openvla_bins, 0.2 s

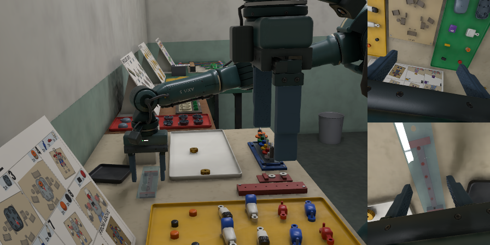R -93 142 1035, 4 97 26, -100 4 -1, 64. L 97 9 431, 4 97 26, -1 26 -97, 110. Base. Camera 429, -4 -97 -26

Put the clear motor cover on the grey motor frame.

128 133 129 128 128 128 148 128 128 128 128 128 128 255 128 128 128
